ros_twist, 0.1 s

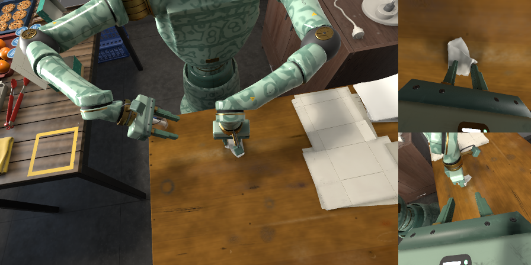R 548 -166 178, 12 76 -64, 99 -17 -1, 48. L 556 6 13, 1 5 -100, -17 -98 -5, 31. Camera 834 -72 713, -43 -4 -90, 13 99 -11

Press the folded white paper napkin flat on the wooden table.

right_twist: {linear: {x: 0.000, y: 0.000, z: 0.000}, angular: {x: 0.00, y: 0.00, z: 0.00}}
right_gripper: {position: 0.048}
left_twist: {linear: {x: 0.004, y: 0.016, z: 0.005}, angular: {x: 0.03, y: 0.01, z: -0.01}}
left_gripper: {position: 0.024}
